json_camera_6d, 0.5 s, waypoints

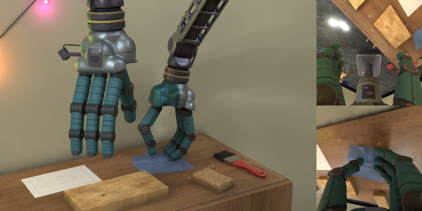R 14 143 1758, -18 96 22, 92 9 37, 35, tips 0 -33 232, 37 31 234, 0 30 235, -37 30 234. L -108 52 1242, 3 96 28, 30 -28 91, 202, tips 0 120 232, 37 -117 234, 0 -117 234, -37 -117 234. Camera 677, -3 -96 -29
{"right": {"position": [0.014, 0.143, 1.758], "rotation": [-0.334, -0.266, 0.904, 0.925, 0.093, 0.369], "gripper": 0.035, "thumb": [0.000, -0.033, 0.232], "index": [0.037, 0.031, 0.234], "middle": [0.000, 0.030, 0.235], "ring": [-0.037, 0.030, 0.234]}, "left": {"position": [-0.108, 0.052, 1.242], "rotation": [-0.954, -0.058, 0.294, 0.298, -0.280, 0.913], "gripper": 0.202, "thumb": [0.000, 0.120, 0.232], "index": [0.037, -0.117, 0.234], "middle": [0.000, -0.117, 0.234], "ring": [-0.037, -0.117, 0.234]}}

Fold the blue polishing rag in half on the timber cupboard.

{"right": {"position": [0.046, 0.147, 1.750], "rotation": [-0.334, -0.265, 0.905, 0.930, 0.066, 0.362], "gripper": 0.038, "thumb": [0.000, -0.032, 0.232], "index": [0.037, 0.030, 0.234], "middle": [0.000, 0.033, 0.235], "ring": [-0.037, 0.034, 0.235]}, "left": {"position": [-0.108, 0.052, 1.242], "rotation": [-0.954, -0.060, 0.293, 0.298, -0.281, 0.912], "gripper": 0.202, "thumb": [0.000, 0.120, 0.232], "index": [0.037, -0.117, 0.234], "middle": [0.000, -0.117, 0.234], "ring": [-0.037, -0.117, 0.234]}}
